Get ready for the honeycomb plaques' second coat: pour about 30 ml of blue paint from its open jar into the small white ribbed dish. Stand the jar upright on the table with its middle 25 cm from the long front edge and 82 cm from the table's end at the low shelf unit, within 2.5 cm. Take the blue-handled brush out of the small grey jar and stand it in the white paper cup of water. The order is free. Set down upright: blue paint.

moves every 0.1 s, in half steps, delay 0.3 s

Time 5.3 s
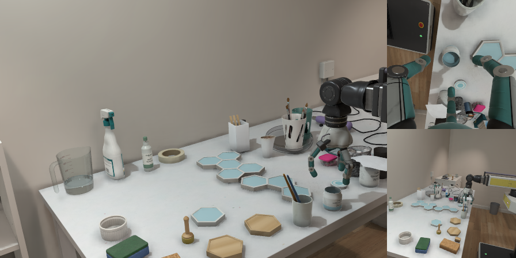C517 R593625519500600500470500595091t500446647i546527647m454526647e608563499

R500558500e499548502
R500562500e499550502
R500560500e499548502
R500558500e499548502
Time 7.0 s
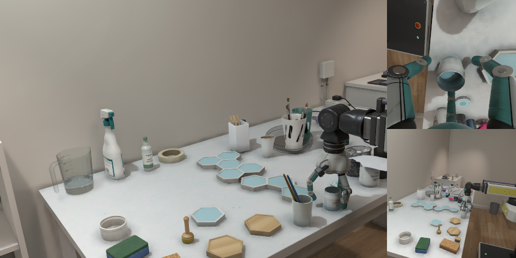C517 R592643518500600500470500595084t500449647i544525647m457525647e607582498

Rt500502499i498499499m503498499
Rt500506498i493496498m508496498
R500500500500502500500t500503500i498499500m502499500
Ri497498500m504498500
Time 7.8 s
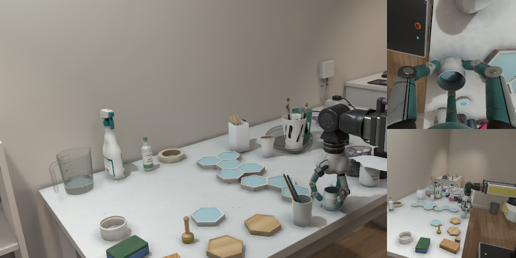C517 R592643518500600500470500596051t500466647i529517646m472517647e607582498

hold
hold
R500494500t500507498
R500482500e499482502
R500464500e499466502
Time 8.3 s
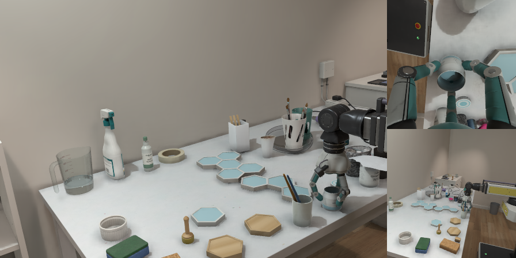C517 R592643518500600500470500596048t500467646i527516646m473516646e607582498

R500450500e499454502
R500444500e499450502
R500448500e499452502
R500458500e499460502
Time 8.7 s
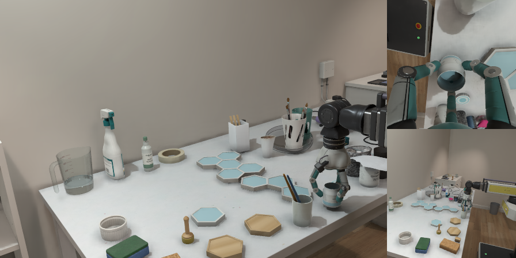C517 R592639518500600500470500596048t500467646i527516646m473516646e607579498

hold
R500494500
hold
hold
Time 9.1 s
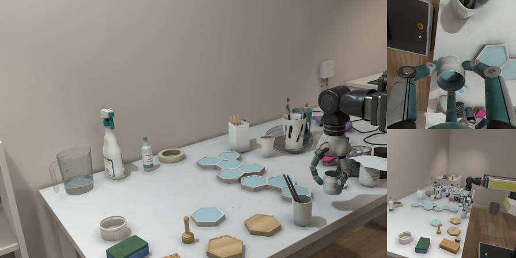C517 R592630518500600500470500596048t500467646i527516646m473516646e607569498

R491500505
R477500513502500501500
R453500525506500505500
R433500533508500506500
R410498542509502510500
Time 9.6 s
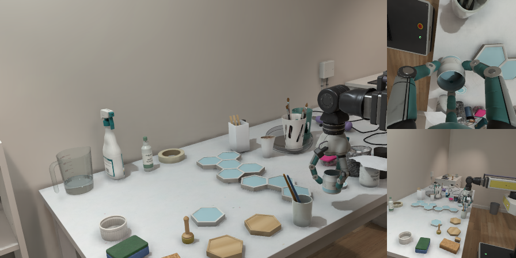C517 R591630519500600500470499596048t500467646i527516646m473516646e606568499

R399498545510502512500
R392496543510502512500
R391496539510502512500
R388494536510502514500
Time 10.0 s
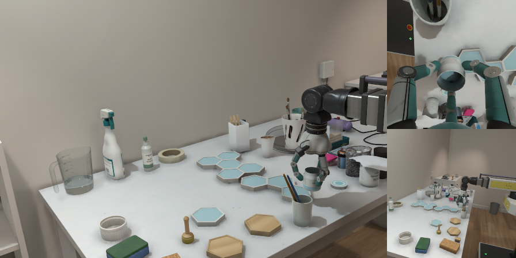C517 R576629526495600506471493596048t500467646i527516646m473516646e597568503

R388494532511502516500
R387492526511502516500
R385492520508502514500
R386490516507502515500
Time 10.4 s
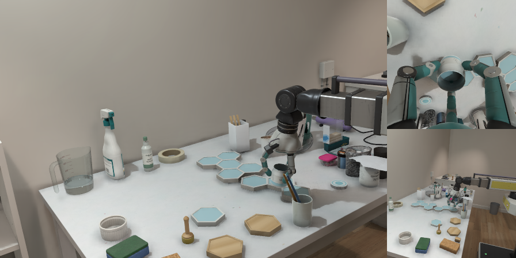C517 R554628534487598513474484595048t500467646i527516646m473516646e581568508

R385488512507502517500t500509498i489494497m512493496
R384488504507502517500
R385488499507502517500
R384486495505502517500
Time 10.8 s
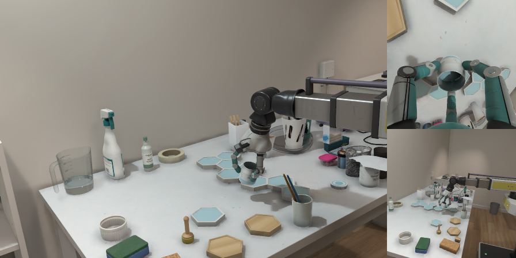C517 R531627539478596519477476594048t500467646i527516646m472516646e565568511

R384484491506502519500
R385484485506500519500
R387484478503500518500
R388484473503500518500
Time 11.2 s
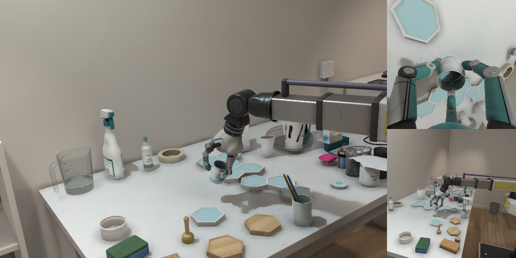C517 R507624539468592524482469593047t500467646i527516646m473516646e549568510

R389484471503500518500
R391482464501500518500
R392482460501498518500
R395480456501498518500
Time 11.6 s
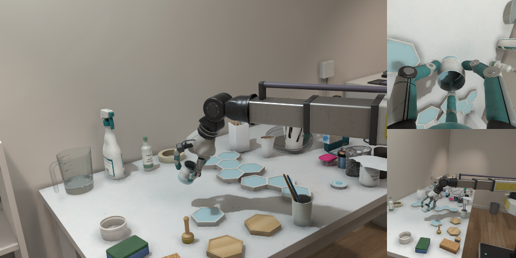C517 R484621535457586527486465593047t500467646i527516646m472516646e533568507

R396480452499498519500
R398480447499498519500
R400480445499498517500
R401480440499498517500
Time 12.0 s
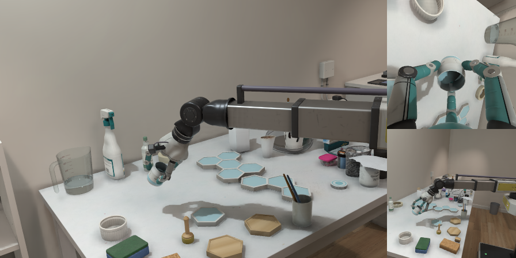C517 R462617527447580527490462592047t500467646i527515646m472516646e518568500

R404480439497498518500
R416480442496498516500
R428482447498496513500
R449488461499496511500
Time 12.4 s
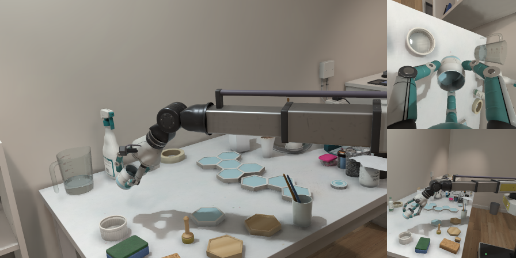C517 R441613516438574526493462592047t500467646i527515646m472516646e504568492

R469492474498498507500
R486494489
R496496495
R500498500
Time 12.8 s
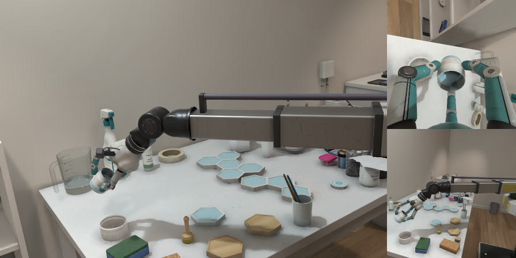C517 R427611506431569524495463593047t500467646i527515646m472516646e493568485

hold
hold
hold
hold
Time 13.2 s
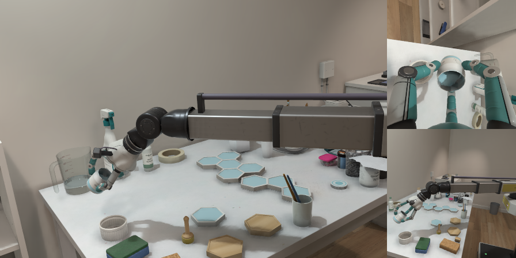C517 R426610505431568523495464593047t500467646i527515646m472516646e492568484

hold
hold
hold
hold
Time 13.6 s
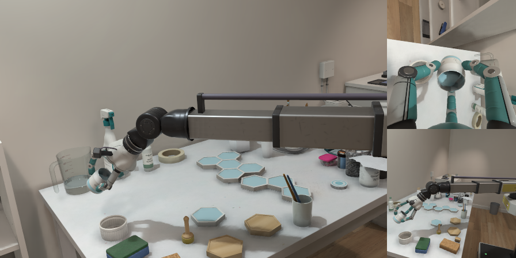C517 R426610505431568523495464593047t500467646i527515646m472516646e492568484

hold
hold
hold
hold
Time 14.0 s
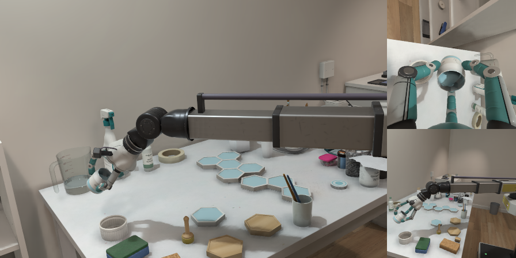C517 R426610505431568523495464593047t500467646i527515646m472516646e492568484

hold
hold
hold
R500508500e502510499
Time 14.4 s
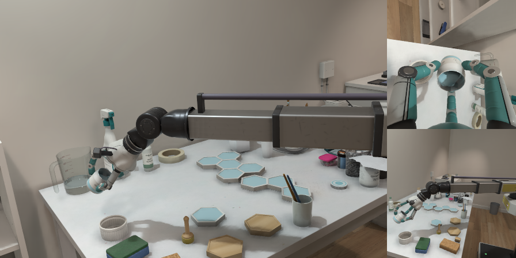C517 R426610505431568523495464593047t500467646i527515646m472516646e492568484

R500522500e502524499
R500542500e500538500
R500554500e496546501
R502562499e494550502
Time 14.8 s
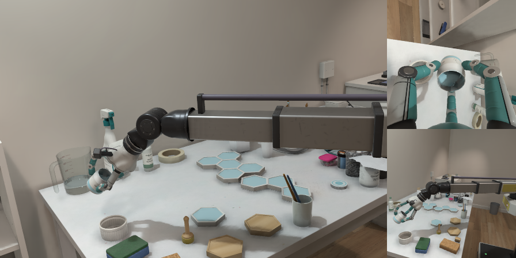C517 R426611505431568523495464593047t500467646i527515646m472516646e492568484

R500558500e496548501
R500556500e498548501
R500548500e502548499
R502536499e508542498
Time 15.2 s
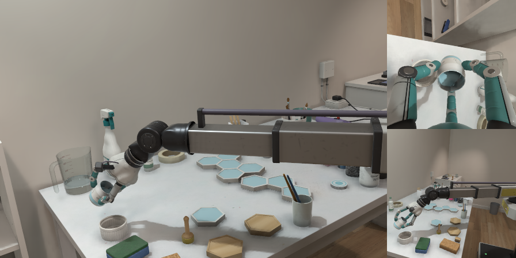C517 R426621505432570523494464593047t500467646i527515646m472516646e492577484

hold
hold
R500496500
hold
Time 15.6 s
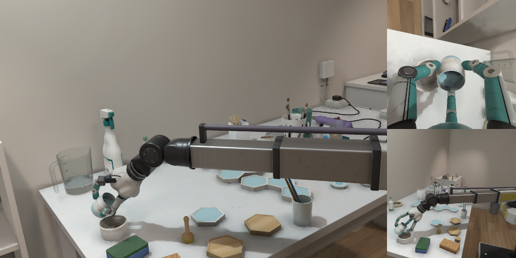C517 R426630505431568523495464593047t500467646i527515646m472516646e492587484

hold
hold
hold
hold
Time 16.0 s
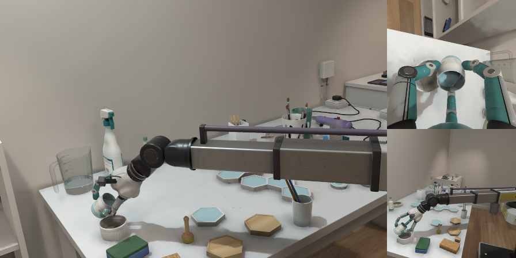C517 R426629505431568523495463593047t500467646i527515646m472516646e492587484

hold
hold
hold
hold
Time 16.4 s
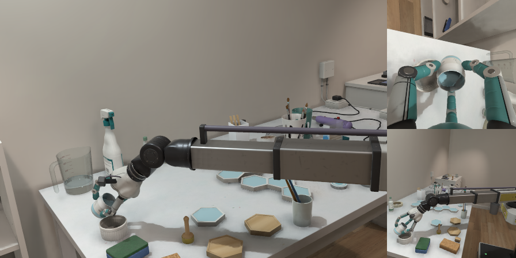C517 R426629505431568523495463593047t500467646i527515646m472516646e492587484

hold
hold
hold
hold
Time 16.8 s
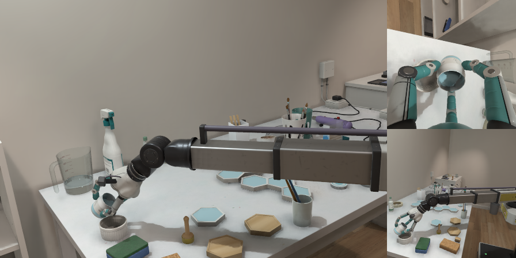C517 R426629505431568523495463593047t500467646i527515646m472516646e492587484

hold
hold
hold
hold
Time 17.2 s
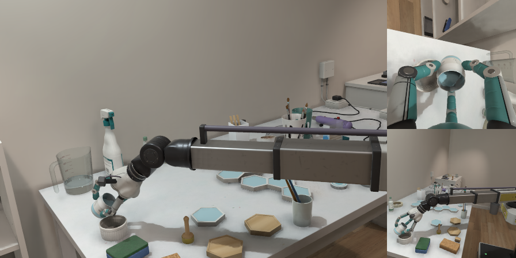C517 R426629505431568523495463593047t500467646i527515646m472516646e492587484

hold
R497486497503500510500
R496472495505502517500
R495468491506502519500
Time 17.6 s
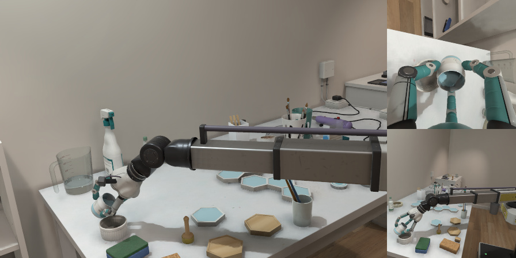C517 R426629505431568523495463593047t500467646i527515646m472516646e492587484

R496470493505500517500
R496472495505500515500
R499472498505500515500
R502472499507500515500
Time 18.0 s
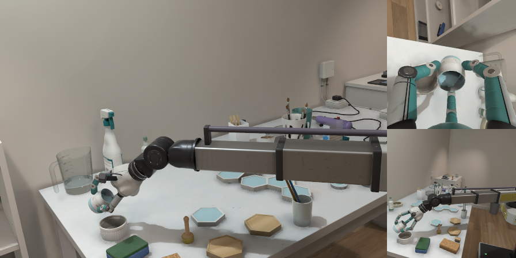C517 R425625504425560526499460592047t500467646i527515646m472516646e495587481

R502472501507500515500
R502472501505500515500
R502472499505500515500
R502472499505500515500
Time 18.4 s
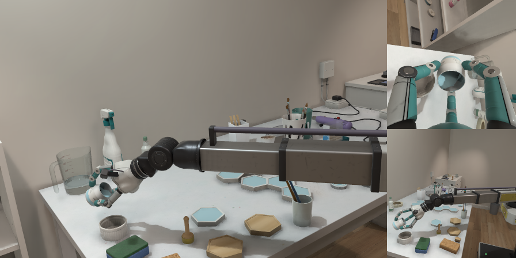C517 R425619504419551528503457590047t500467646i527515646m472516646e498587480

R502470499505500515500
R502470499505500515500
R504470499507500515500
R504470499507500515500
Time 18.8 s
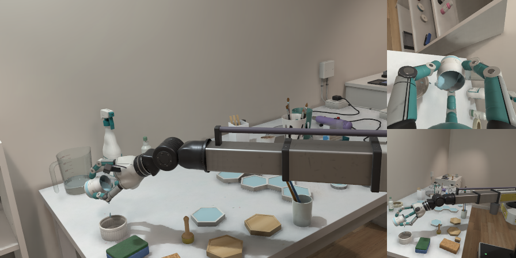C517 R425613504414542529508455589047t500467646i527515646m472516646e501587479

R502470499505500515500
R502468499505500515500
R502468499505500515500
R502468499505500515500
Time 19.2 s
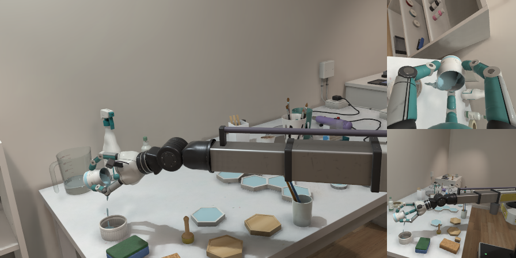C517 R425607503410532530513452587047t500467646i527515646m472516646e504587478

R502470499504500513500
R502480499503500510500
hold
hold
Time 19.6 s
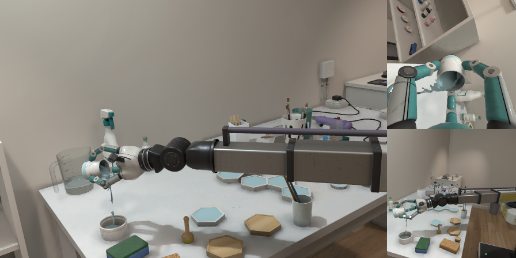C517 R425601503408522531517451586047t500467646i527515646m472516646e505587477

hold
hold
hold
hold
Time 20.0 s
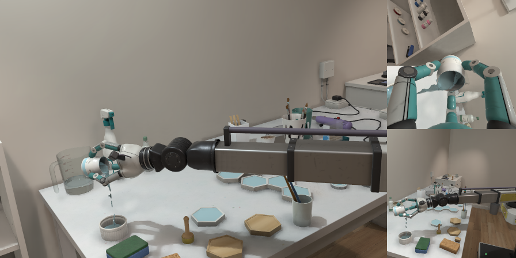C517 R426599503407519531519451585047t500467646i527515646m472516646e506587477

hold
hold
hold
hold
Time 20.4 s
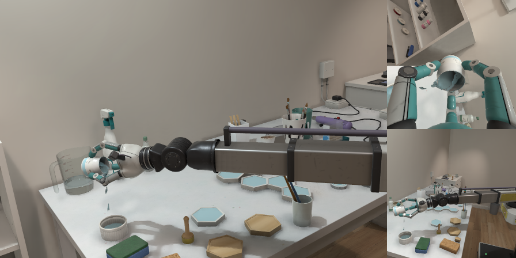C517 R426599503407519531519451585047t500467646i527515646m472516646e506587477

hold
hold
hold
hold
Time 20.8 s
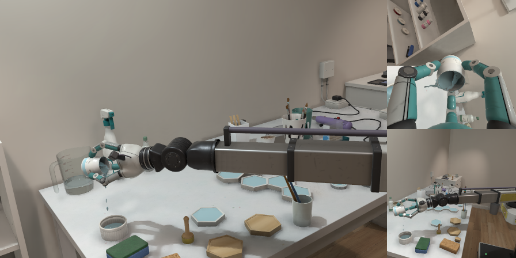C517 R426599503407519531519451585047t500467646i527515646m472516646e506587477

hold
hold
hold
hold
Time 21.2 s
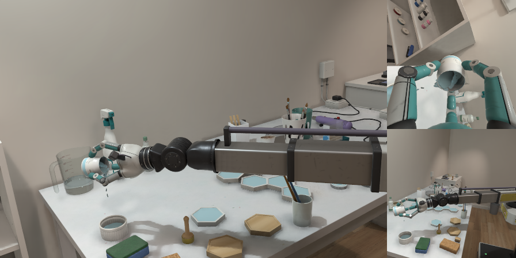C517 R426599503407519531519451585047t500467646i527515646m472516646e506587477

R501504502499500498500
R499530502496500487500
R496556501492500473500
R494574502489500464500
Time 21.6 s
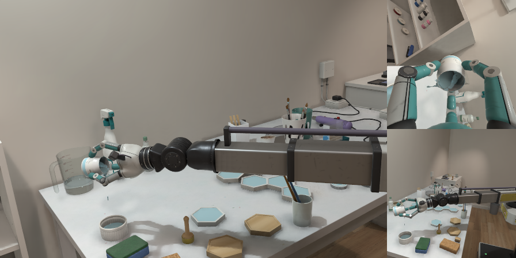C517 R426599503407519531519451585047t500467646i527515646m472516646e506587477

R494578502486500460500
R494578502486500460500
R496574501486500460500
R496570501488500460500
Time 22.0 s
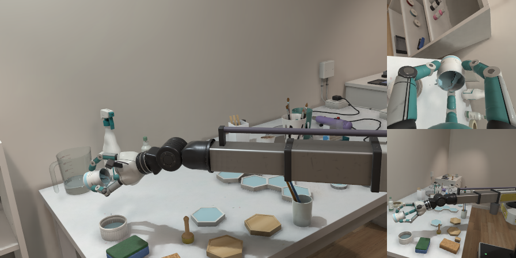C517 R425611504412538530510453588047t500467646i527515646m472516646e503587478

R498562501489500464500
R498540501492500475500
hold
hold
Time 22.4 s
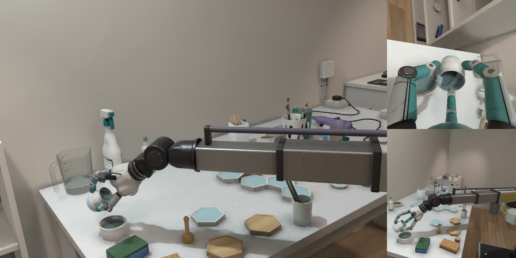C517 R425626504426562525498461592047t500468646i527515646m472516646e495587481

hold
hold
hold
hold
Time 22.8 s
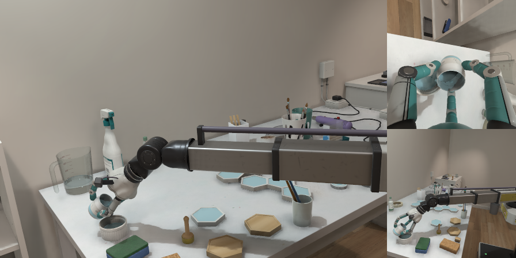C517 R425629504431568524496463593047t500468646i527515646m472516646e491587482

hold
hold
hold
hold
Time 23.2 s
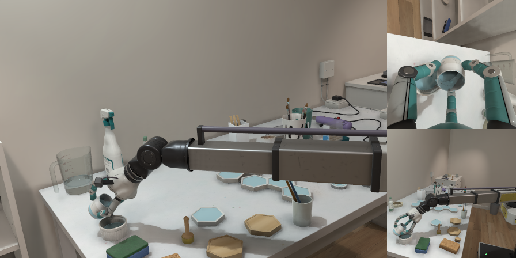C517 R425629504431568524496463593047t500468646i527515646m472516646e491587482

hold
hold
hold
hold
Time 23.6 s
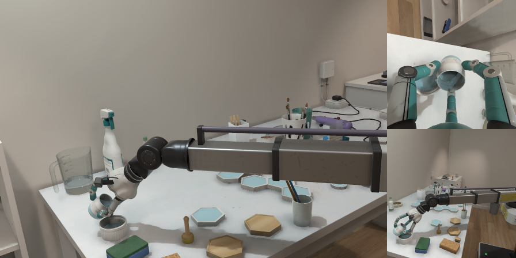C517 R425629504431568524496463593047t500468646i527515646m472516646e491587482

hold
hold
hold
hold
